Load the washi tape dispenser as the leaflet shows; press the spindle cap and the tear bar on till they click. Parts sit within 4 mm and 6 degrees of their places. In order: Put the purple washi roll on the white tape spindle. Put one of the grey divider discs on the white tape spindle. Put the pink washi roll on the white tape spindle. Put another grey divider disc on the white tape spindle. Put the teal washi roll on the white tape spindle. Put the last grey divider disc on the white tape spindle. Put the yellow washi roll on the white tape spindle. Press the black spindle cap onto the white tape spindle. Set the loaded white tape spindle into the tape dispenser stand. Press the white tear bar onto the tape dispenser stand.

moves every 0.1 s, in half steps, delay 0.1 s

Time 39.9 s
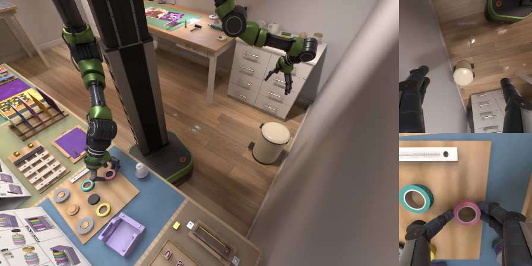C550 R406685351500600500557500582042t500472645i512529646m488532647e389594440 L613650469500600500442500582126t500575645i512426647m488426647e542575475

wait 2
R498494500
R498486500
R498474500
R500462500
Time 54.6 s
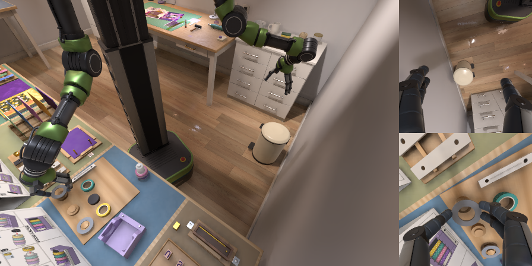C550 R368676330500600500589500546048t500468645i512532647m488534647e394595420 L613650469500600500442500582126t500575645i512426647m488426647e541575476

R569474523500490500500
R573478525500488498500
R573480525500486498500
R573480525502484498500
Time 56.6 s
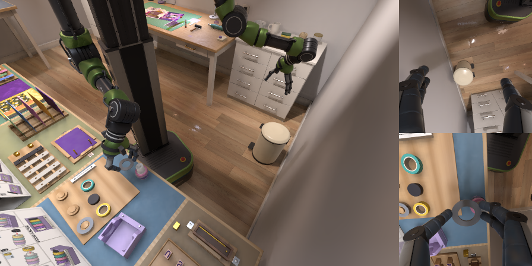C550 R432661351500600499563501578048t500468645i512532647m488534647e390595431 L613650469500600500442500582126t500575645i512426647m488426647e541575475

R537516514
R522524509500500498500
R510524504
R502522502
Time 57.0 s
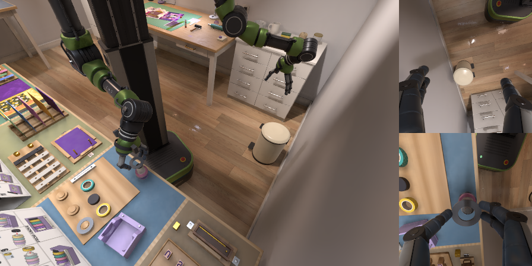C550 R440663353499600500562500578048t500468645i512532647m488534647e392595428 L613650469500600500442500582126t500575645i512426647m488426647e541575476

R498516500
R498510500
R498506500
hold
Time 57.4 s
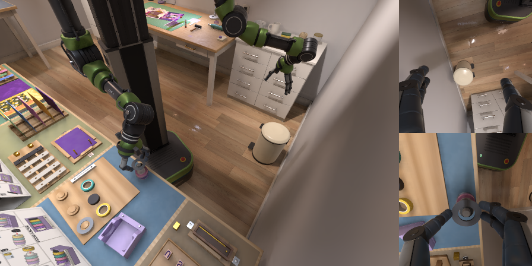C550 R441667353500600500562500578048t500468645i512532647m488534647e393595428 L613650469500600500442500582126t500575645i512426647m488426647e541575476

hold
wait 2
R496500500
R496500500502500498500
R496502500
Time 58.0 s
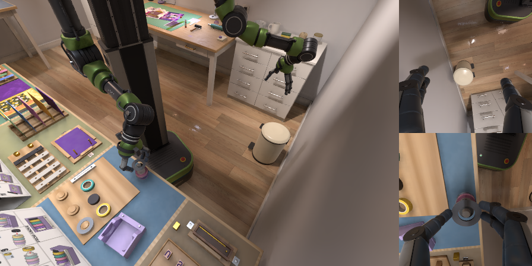C550 R441667353500600500562500578048t500468645i512532647m488534647e393595428 L613650469500600500442500582126t500575645i512426647m488426647e541575476

R496502498502500496500
hold
R496504500
R498504500
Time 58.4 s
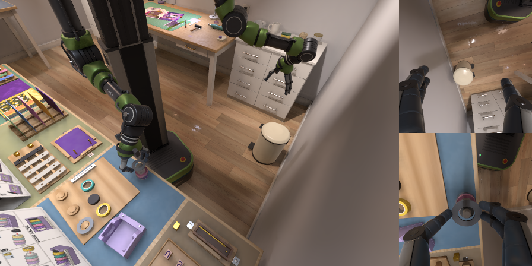C550 R441668353502600501562498578048t500468645i512532647m488534647e393595428 L613650469500600500442500582126t500575645i512426647m488426647e541575476

R498506500
R500504500
R498506502
hold
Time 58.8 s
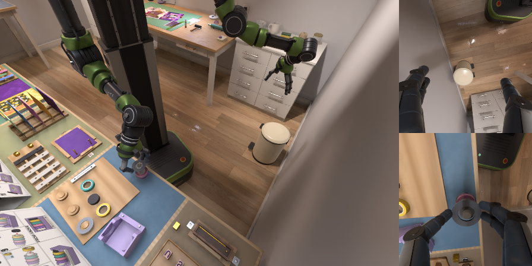C550 R441669353502600501562498578048t500468645i512532647m488534647e393595428 L613650469500600500442500582126t500575645i512426647m488426647e541575476

R496506502
R498508502
R498512500
R498512500
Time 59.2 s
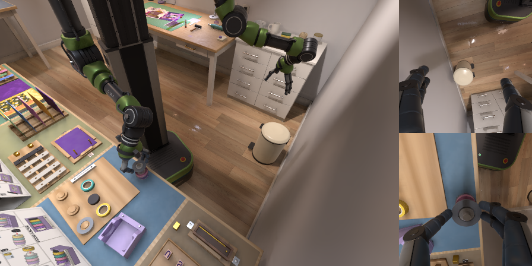C550 R441670353502600501562498578048t500468645i512532647m488534647e393595428 L613650469500600500442500582126t500575645i512426647m488426647e541575476

R498512500
R498512500
R498512500
R498514500
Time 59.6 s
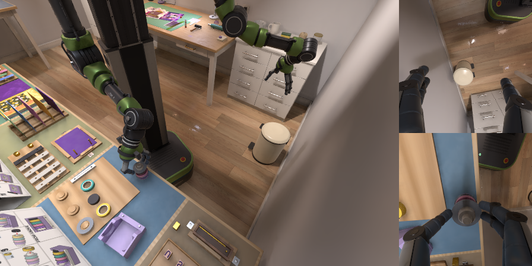C550 R441672353502600501562498578048t500468645i512532647m488534647e393595427 L613650469500600500442500582126t500575645i512426647m488426647e541575476

R498514500
R496514500
R496514500
R496514500
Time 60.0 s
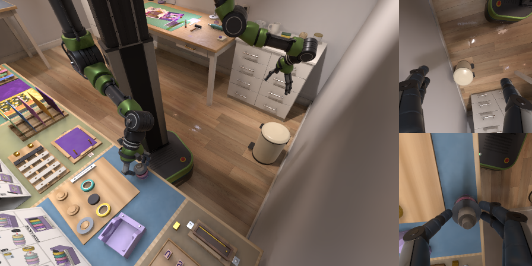C550 R441675353502600501562498578048t500468645i512532647m488534647e394595427 L613650469500600500442500582126t500575645i512426647m488426647e541575476

R498512500
R498510500
R498508500
R498506502t500507499m500490498
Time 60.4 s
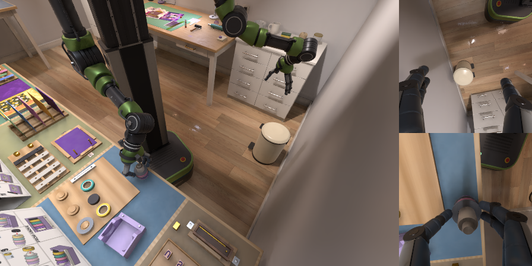C550 R441677353502600501562498578048t500468645i512532647m488534647e395595426 L613650469500600500442500582126t500575645i512426647m488426647e541575476

R498504502
R498504502
hold
hold
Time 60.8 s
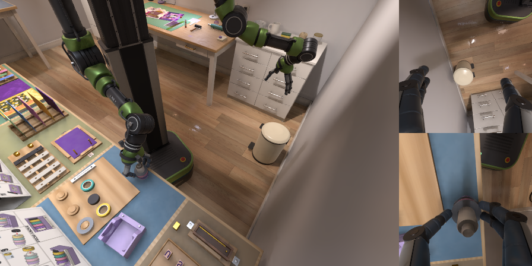C550 R441678353502600501562498578048t500467645i512532646m488534647e395595426 L613650469500600500442500582126t500575645i512426647m488426647e541575476

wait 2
Rt500504499i500497499m500496499
Rt500501500i500499500m500499500
Rt500499500i500502500m500502500
Rt500497500i500503500m500503500
Rt500496500i500504500m500504500
Rt500492500i500508500m500507500
Rt500492500i500508500
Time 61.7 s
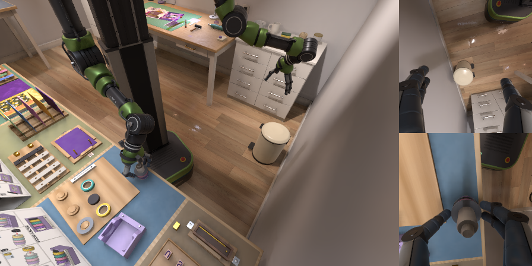C550 R441678353502600501562498578054t500464646i512534646m488537647e395595426 L613650469500600500442500582126t500575645i512426647m488426647e541575476

hold
Rm500502500
Ri500502500
R496496500
R496490502
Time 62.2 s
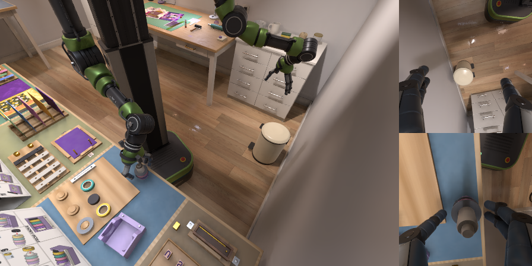C550 R441678353502600501562498578069t500456646i512542646m488542647e395595426 L613650469500600500442500582126t500575645i512426647m488426647e541575476

R496480502
R498466500
R498450500
R496436500
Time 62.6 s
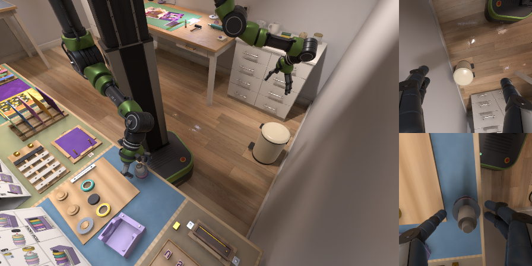C550 R441675353502600501562498578069t500456646i512543646m488542647e394595427 L613650469500600500442500582126t500575645i512426647m488426647e541575476

R486430497
R470434493500502500500
R449450488
R433472485500502502500
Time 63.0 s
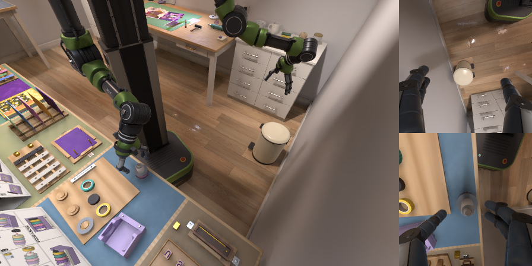C550 R439664353502600501563498578069t500456646i512543646m488542647e392595429 L613650469500600500442500582126t500575645i512426647m488426647e541575476

R421490482
R417502482
R417510482
R417514482498502502500
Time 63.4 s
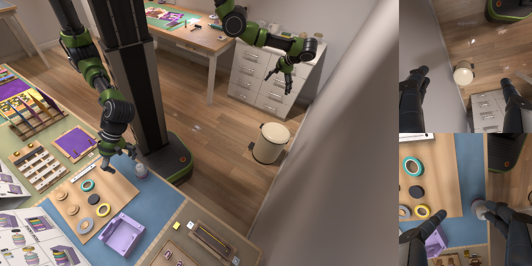C550 R427660350501600501563498577069t500456646i512543646m488542647e389595434 L613650469500600500442500582126t500575645i512426647m488426647e541575476

R419520480
R419524482498502502500
R421528482
R421530482498502502500
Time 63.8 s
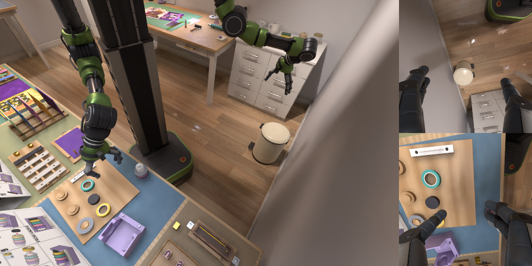C550 R413664346501600501564499577069t500456646i512543646m488542647e389594438 L613650469500600500442500582126t500575645i512426647m488426647e541575475

R421530480
R421530482
R425532482
R429536483
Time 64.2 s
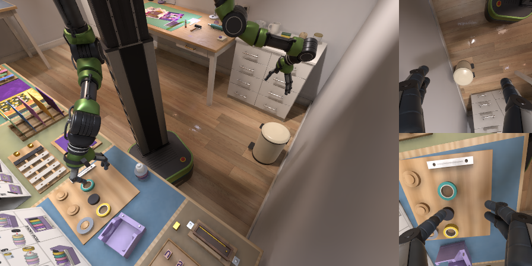C550 R399669343501600500565499576069t500456646i512543646m488542647e392594438 L613650469500600500442500582126t500575645i512426647m488426647e542575475

R439542485
R454548490500502502500
R472550495
R486544497
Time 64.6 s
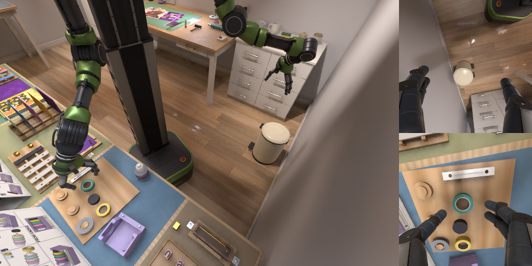C550 R388676340500600500565499576069t500456646i512543646m488542647e394595436 L613650469500600500442500582126t500575645i512426647m488426647e542575475

R494536500
R498526500
R498518500
R498512502
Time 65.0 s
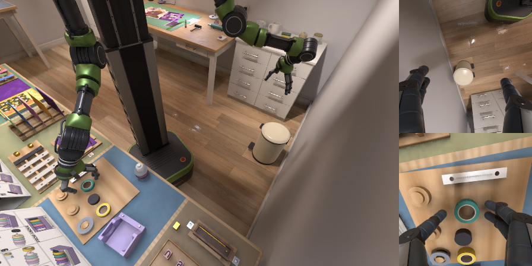C550 R387683340500600501565500576069t500456646i512543646m488542647e394595433 L613650469500600500442500582126t500575645i512426647m488426647e541575475

R498508500
hold
hold
hold
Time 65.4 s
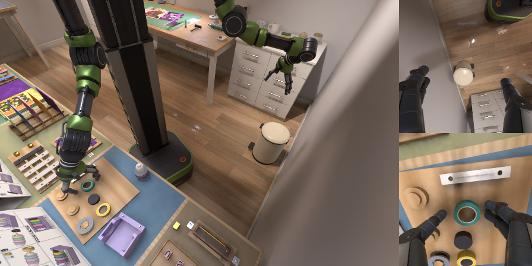C550 R387685340500600500565500576069t500456646i512543646m488542647e394595432 L613650469500600500442500582126t500575645i512426647m488426647e541575476

Rt500504500i500496500m500496500
Rt500512500i500488500m500488500
Rt500512500i500488500m500488500
Rt500512500i500488500m500488500
Rt500508500
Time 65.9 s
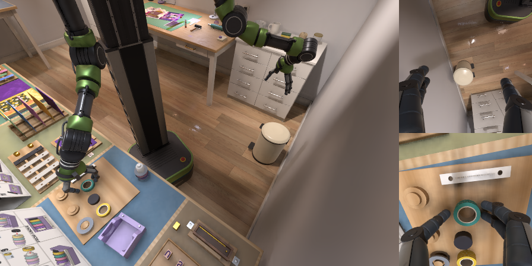C550 R387685340500600500565500576051t500465646i512534647m488534647e394595432 L613650469500600500442500582126t500575645i512426647m488426647e541575475

Rt500504499i500498500m500497499
Rt500508498i500497499m500493498
Rt500512496i500493498m500489497
hold
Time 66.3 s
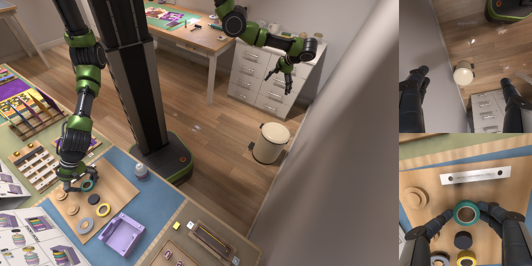C550 R387685340500600500565500576043t500470645i512529647m488532647e394595432 L613650469500600500442500582126t500575645i512426647m488426647e541575475

Rt500513497i500491498m500486497
Rt500512497
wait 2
R498494502
R498488502
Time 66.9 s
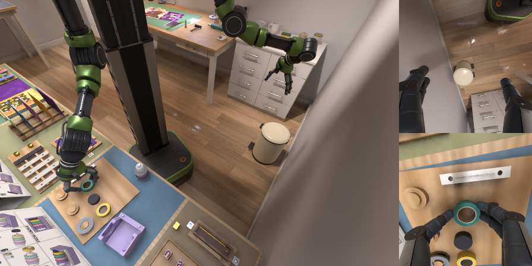C550 R387685340499600500565500576041t500471645i512528646m488531647e394595432 L613650469500600500442500582126t500575645i512426647m488426647e541575475

R500474502
R504462500
R514448503
R526442507
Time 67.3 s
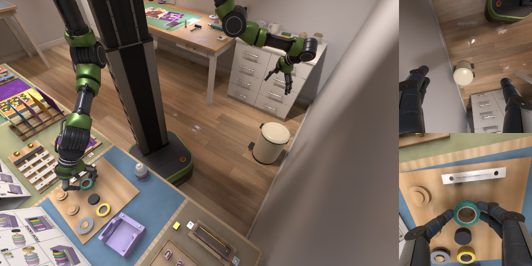C550 R387681340499600500565500576041t500471645i512528646m488531647e394595433 L613650469500600500442500582126t500575645i512426647m488426647e541575475

R539446512500498498500
R551456514
R559462517
R563466519500498500500
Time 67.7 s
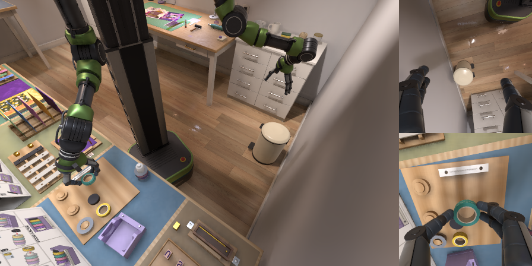C550 R393672341500600500565500576041t500471645i512528646m488531647e393594437 L613650469500600500442500582126t500575645i512426647m488426647e541575475

R563466519
R565466517
R567468517500498498500
R569472519
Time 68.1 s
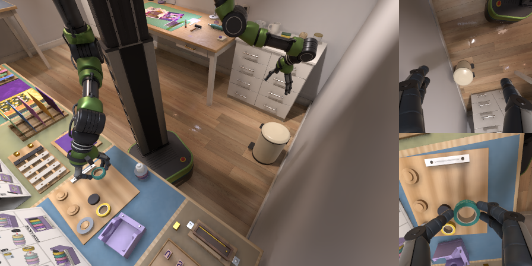C550 R405666344499600500564501577041t500471645i512528646m488531647e390594439 L613650469500600500442500582126t500575645i512426647m488426647e541575475

R571478519
R573482517502498498500
R575488518
R575492520
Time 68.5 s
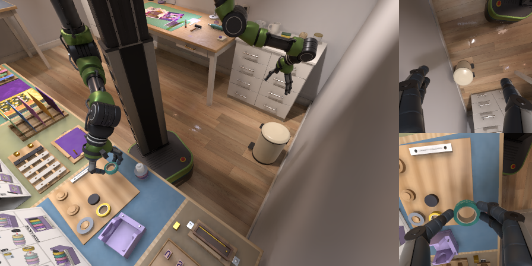C550 R418662348500600500563501577041t500471645i512528646m488531647e389594437 L613650469500600500442500582126t500575645i512426647m488426647e541575475

R569494521500498500500
R565494519
R557496517
R549500516
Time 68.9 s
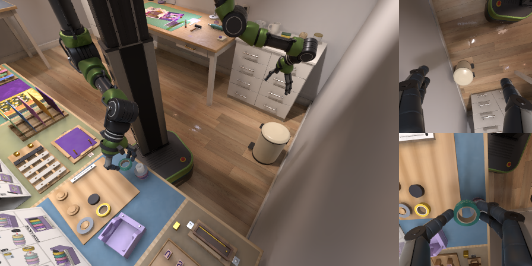C550 R431660351499600499562501578041t500471645i512528646m488531647e389595432 L613650469500600500442500582126t500575645i512426647m488426647e541575475

R539506512
R530514509
R518520505
R510520502
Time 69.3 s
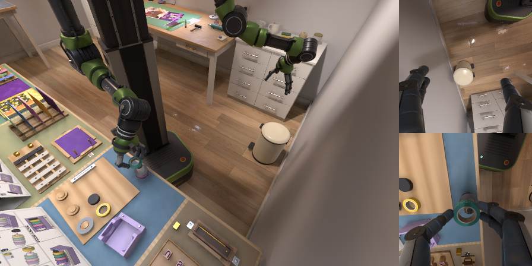C550 R439662353499600500562501578041t500471645i512528646m488531647e392595429 L613650469500600500442500582126t500575645i512426647m488426647e541575476

R502516502
R498512502
hold
hold
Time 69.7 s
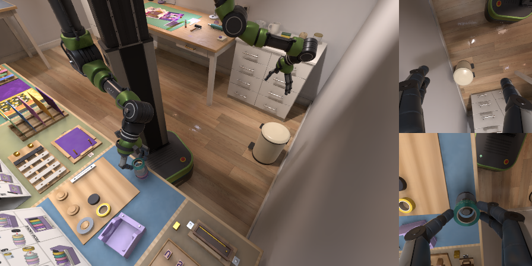C550 R441665354499600500562500578041t500471645i512528646m488531647e392595428 L613650469500600500442500582126t500575645i512426647m488426647e541575476

hold
hold
R496500500502500498500
R496502500502500496500
R498502500502500496500
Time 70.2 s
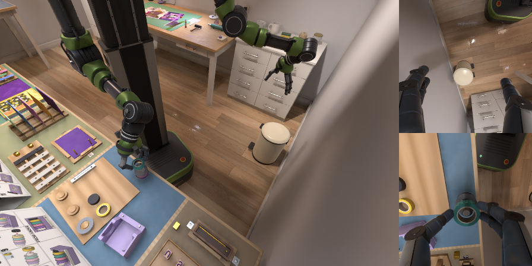C550 R441665354500600500562500578041t500471645i512528646m488531647e392595428 L613650469500600500442500582126t500575645i512426647m488426647e541575476

R498502500502500496500
R498502500
R498504502
R498504502
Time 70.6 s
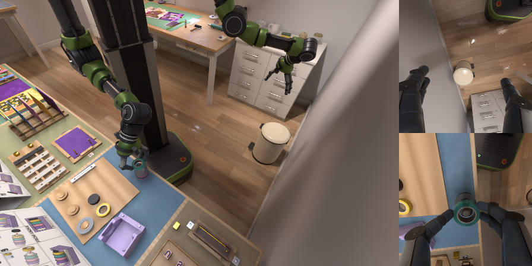C550 R441666353502600502562498578041t500471645i512528646m488531647e392595428 L613650469500600500442500582126t500575645i512426647m488426647e541575476

R498504502
R498504500
R498506500
R498506500
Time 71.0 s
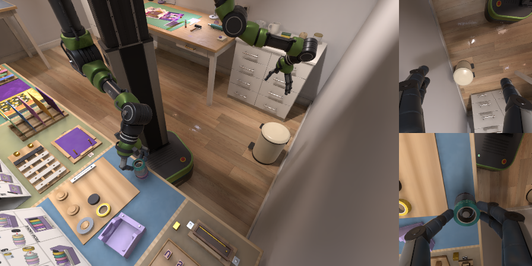C550 R441667354502600502562498578041t500471645i512528646m488531647e392595428 L613650469500600500442500582126t500575645i512426647m488426647e541575476

R496506500
R496508500
R498512500
R498514500
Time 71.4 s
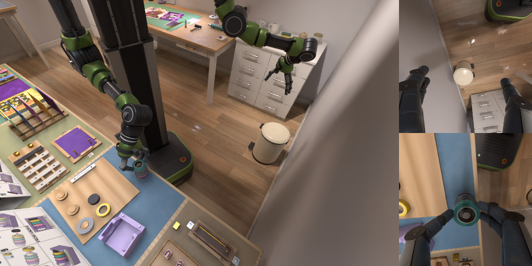C550 R441668353502600502562498578041t500471645i512528646m488531647e393595428 L613650469500600500442500582126t500575645i512426647m488426647e541575476

R498514500
R496512500
R496512500
R496512500
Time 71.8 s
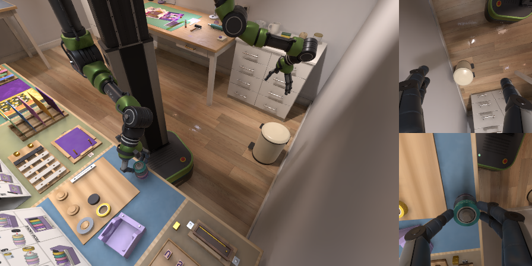C550 R441670353502600502562498578041t500471645i512528646m488531647e393595428 L613650469500600500442500582126t500575645i512426647m488426647e541575476

R496514500
R498514502
R498514502
R498510500
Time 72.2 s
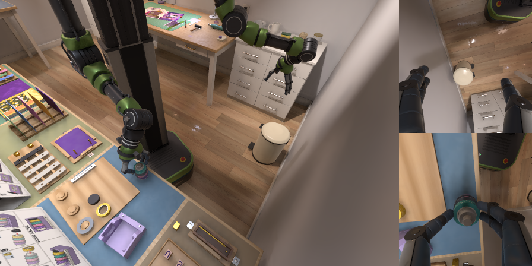C550 R441673353502600502562498578041t500471645i512528646m488531647e393595427 L613650469500600500442500582126t500575645i512426647m488426647e541575476

R498508500
R498506500
hold
R498502500
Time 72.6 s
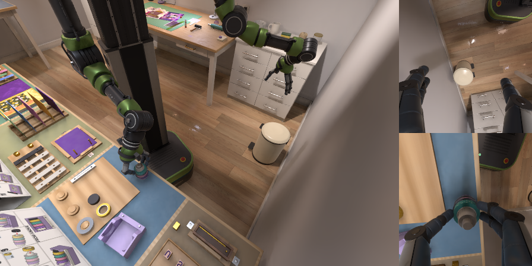C550 R441675353502600502562498578041t500471645i512528646m488531647e394595427 L613650469500600500442500582126t500575645i512426647m488426647e541575476

hold
hold
R498500502
hold
hold
R498500500
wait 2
Rt500506499i500496499m500492498
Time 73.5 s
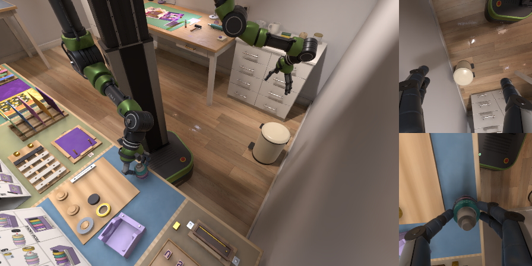C550 R441675353502600502562498578042t500470645i512528646m488531647e394595427 L613650469500600500442500582126t500575645i512426647m488426647e541575476

Rt500499500i500499500m500499500
Rt500499500i500502500m500502500
Rt500498500i500503500m500503500
Rt500497500i500504500m500504500
Rt500492500i500509500m500508500
Rt500491500i500509500m500506500
hold
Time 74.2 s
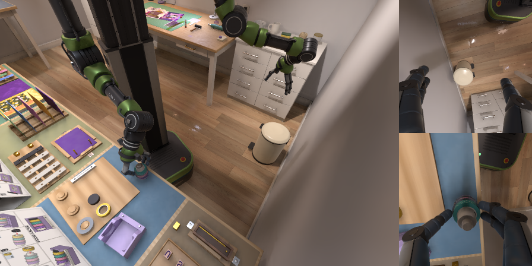C550 R441675353502600502562498578051t500466645i512533646m488536647e394595427 L613650469500600500442500582126t500575645i512426647m488426647e541575476

hold
hold
R498496502t500499501
R498492500
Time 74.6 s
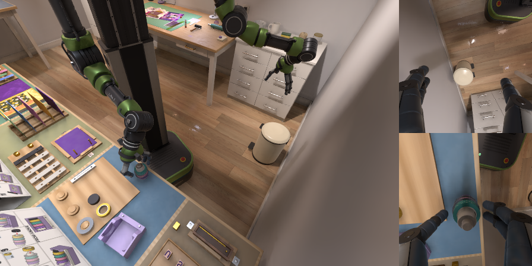C550 R441675353502600502562498578063t500459645i512539646m488540647e394595427 L613650469500600500442500582126t500575645i512426647m488426647e541575476

R498480500
R496468502
R494452500500498500500
R492438496500494500500
